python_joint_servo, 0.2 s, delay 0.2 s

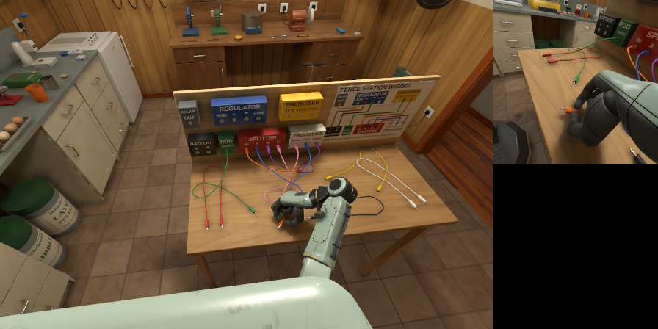R joints -55 23 83 44 -110 -54, 221 459 19, -29 -26 -92, -66 75 0, 0, tips 23 41 128, 25 67 131, 8 53 78, -13 51 70. Torso joints 673. Base. Head 83 48. Camera 39 79 791, 8 66 -74, 99 -12 0
arm.servo_j([-0.967, 0.402, 1.441, 0.776, -1.928, -0.935])
arm.gripper.move(0.000)
arm.move_thumb(0.023, 0.041, 0.128)
arm.move_index(0.025, 0.067, 0.131)
arm.move_middle(0.008, 0.053, 0.078)
arm.move_ring(-0.013, 0.051, 0.070)
torso.move(0.673)
base.move(0.000, 0.000, 0.000)
head.move(1.452, 0.839)

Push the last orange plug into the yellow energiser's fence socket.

arm.servo_j([-0.961, 0.401, 1.445, 0.778, -1.926, -0.926])
arm.move_thumb(0.023, 0.044, 0.127)
arm.move_index(0.025, 0.063, 0.129)
